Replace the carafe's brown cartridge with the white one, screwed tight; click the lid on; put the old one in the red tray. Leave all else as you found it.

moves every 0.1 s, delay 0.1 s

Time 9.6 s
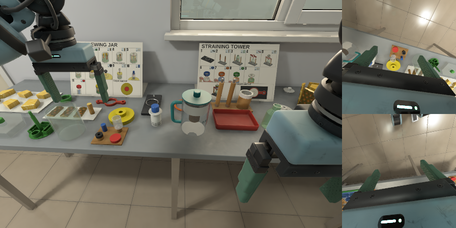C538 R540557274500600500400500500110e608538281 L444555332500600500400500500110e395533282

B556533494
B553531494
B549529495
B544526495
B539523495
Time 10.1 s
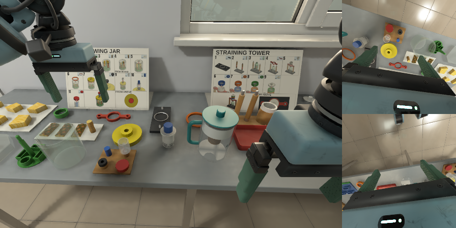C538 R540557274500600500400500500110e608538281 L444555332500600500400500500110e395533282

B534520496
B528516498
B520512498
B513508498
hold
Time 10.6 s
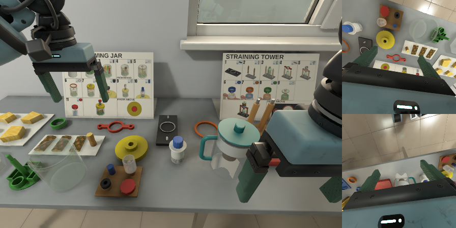C538 R540557274500600500400500500110e608538281 L444555332500600500400500500110e395533282

hold
hold
hold
hold
R501500508500512500460e509486492 L511504496495489499460e507496503
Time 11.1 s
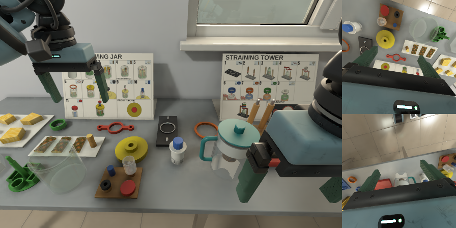C538 R540557274500600500400500500110e608538281 L444555332500600500400500500110e395533282

R502501514500525500460e517472484 L523507490489477499460e514497506
R504501519500534500460e517466480 L533509487485470497460e518502510
R504501524500539500467e512470482 L538511486484465494460
R504502526500541500500e506484489 L539513486484463492464
R503501525501542500500e502493496 L540510487485464490500
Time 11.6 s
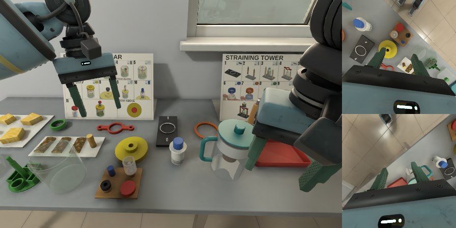C538 R542557285501600499420501560060e614524273 L462560325515596477416500445070e403535287

R504501524501542500500e501496498 L540509488487464488500
R504501525501541500500e500496499 L540509490489465486500
R504502525500541500500e498497500 L539510492491465485500
R503501525500542500500e498496500 L539508493494466484500
R504501524501542500500e497496501 L537509494496467484500
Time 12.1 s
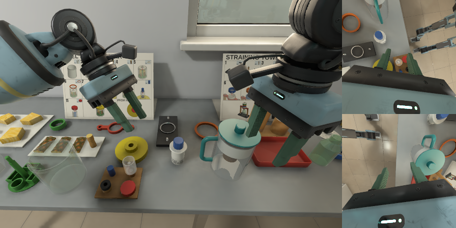C538 R544558299500600499489501599060e614521272 L484565319554583482468500405044e397545285

R504501524501542500500e496495502 L535507496498467484500
R503502524500542500500e495496502 L533508497500467484500
R503502524500540500500e494496503 L531508498501469484500
R504501525501536500500 L527507498503473486500
R504501526501531500500 L522505499505476488500
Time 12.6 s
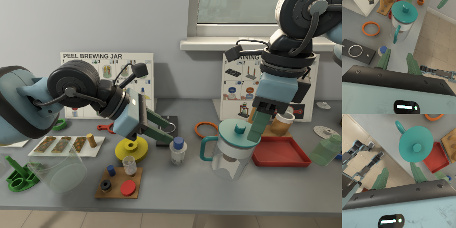C538 R546559313500600500562500579060e611520274 L502570318574564521527500404044e390552281

R504503525500530500500 L520508500505478489500
R503502523500532500500 L520510501505480490500
R504503522500534499500 L520512503505481491500
R503503518501537499500e493495502 L521519505503488494500
R502504512501539500500e496494500 L522527508e522523507
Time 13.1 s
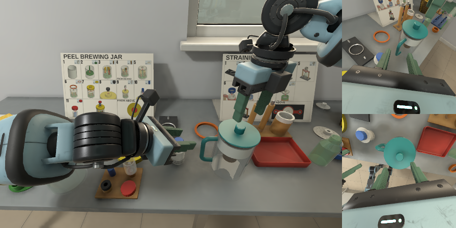C538 R548561325500600499597500526060e606519277 L513577319571549550558500418044e398564283

R501507506500528500500 L517527508501499500500e517517504
R501510502500513500500 L511521506e511514501
R500508500500505500500 L506513504e506508500
hold
hold
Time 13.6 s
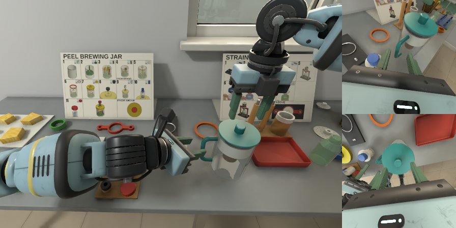C538 R548564327500600499600500498060e606519277 L519587322571548551558501419044e404570285

hold
R500501500
hold
hold
R500500499
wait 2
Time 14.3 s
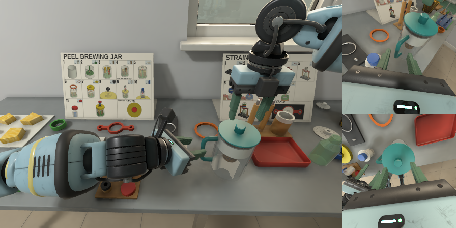C538 R548565327500600499600500498060e606519277 L519587322571548551558501419044e404570285

hold
R499507500 L504503506
R498514501 L509507511499501500500
R499518501 L514510512
R499519500 L515510512
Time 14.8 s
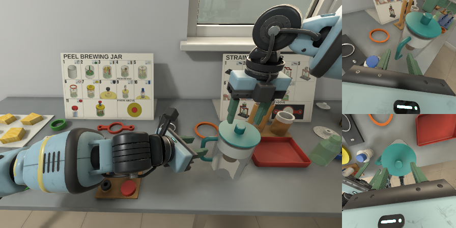C538 R548570327500600499600500498060e607521278 L523589326571549550558500418044e407571286

R500518500501500500500 L514510510
R500513501 L512508508
R500507500
L501501501
hold
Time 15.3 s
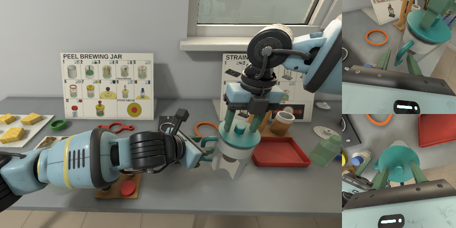C538 R548576327500600500600500498060e607524278 L527592329571549550558500418044e413573287

R500500500
hold
hold
hold
R500499500
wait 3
R500500501500500500460 L500500500500500500460
R500500500500500500460 L500500500500500500460
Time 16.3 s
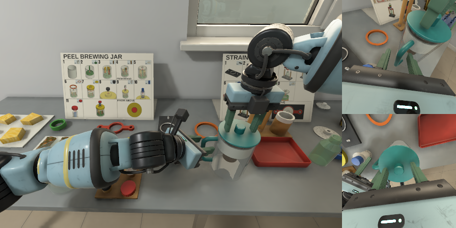C538 R548575327500600500600500498060e607524278 L527592329571549550558500418044e413573287

R500500500500500500460 L500500500500500500460
R500500500500500500460 L500500500500500500473
R500500500500500500470
hold
R500497500
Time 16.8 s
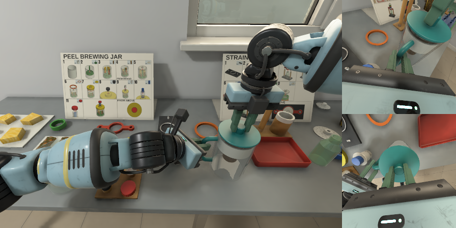C538 R548575327500600500600500498025e607524278 L527592329571549550558500418014e413573287

R500491500
R500483500
R500480499
R500483500
hold
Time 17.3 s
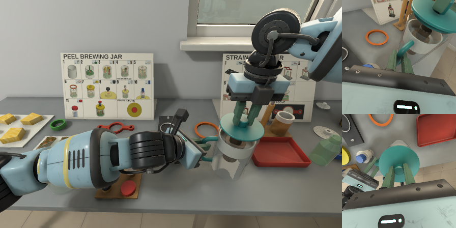C538 R548567327500600500600500498025e607521278 L527592329571549550558500418014e413573287

R500498500
hold
R500500500
R507501498500503500500
R519501494500510500500
R533501490500518500500
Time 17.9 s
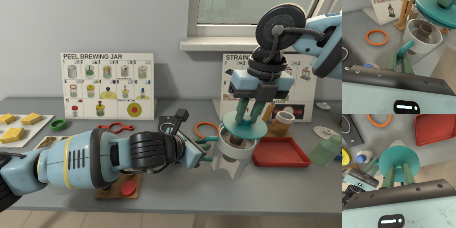C538 R552567326500600500600500491025e610521275 L527592329571549550558500418014e413573287

R544502487499523500500e532502474
R550503484499526500500
R551503483500528500500
R551502483500528500500
R552503484499527500500
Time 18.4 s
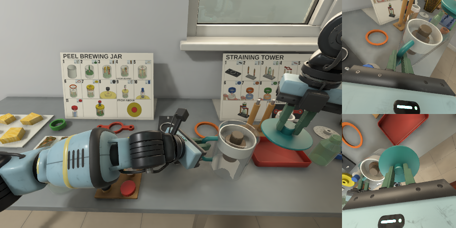C538 R578569317499600500583501444025e628525259 L527592329571549550558500418014e412573287

R552504485499528499500
R552506485500528499500e522511466
R548514485500530500500e519513468
R540526487500534500500e516517472
R528539492499534499500
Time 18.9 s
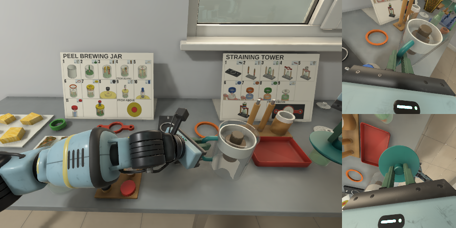C538 R607578309499600500532500405025e640533241 L527592329571549550558500418014e412573287

R514548496499531499500
R505552498500529500500
R501553499501528500500
R500550499501526500500
R500542500500523500500e499506503
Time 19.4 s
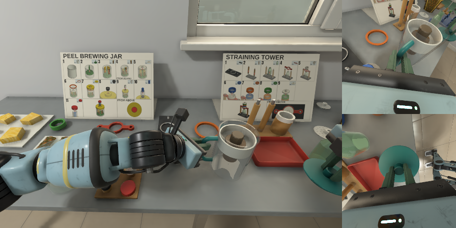C538 R609606308500600500479500402025e642541238 L527592329571549550558500418014e412573287

R500533500500516500500
R499523500500507500500
R499513499
R500504500
hold
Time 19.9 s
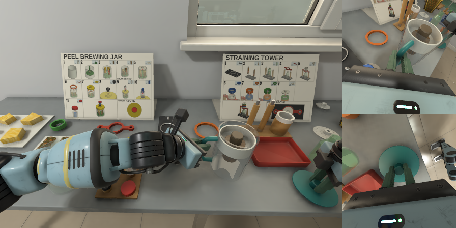C538 R609615308500600500469500405025e641543240 L527593329571549550558500418014e413573287

hold
R500503500500500500522
hold
hold
hold
hold
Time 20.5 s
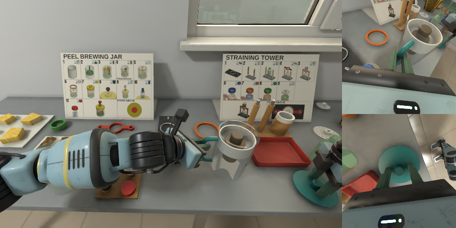C538 R609616308500600500469500405047e641543240 L527593329571549550558500418014e412573287

hold
R500493500
R500481500
R497469501
R493459502500499500500
R484456505e496485507
